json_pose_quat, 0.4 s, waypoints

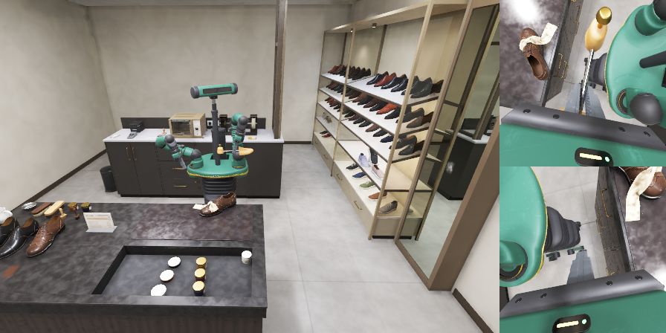R 312 -234 1183, 0 34 -94, 100 0 0, 0. L 314 175 1323, 0 -30 -95, -100 0 0, 13. Base. Camera 2133 302 2045, -91 0 -43, 0 100 0
{"right": {"position": [0.312, -0.234, 1.183], "rotation": [0.124, -0.697, -0.696, -0.124], "gripper": 0.000}, "left": {"position": [0.314, 0.175, 1.323], "rotation": [0.106, 0.700, -0.698, 0.107], "gripper": 0.013}, "base": [0.000, 0.000, 0.000]}

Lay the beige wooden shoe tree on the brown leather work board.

{"right": {"position": [0.313, -0.236, 1.183]}, "left": {"position": [0.315, 0.174, 1.324], "rotation": [0.105, 0.700, -0.698, 0.106], "gripper": 0.001}, "base": [0.036, -0.121, -0.011]}
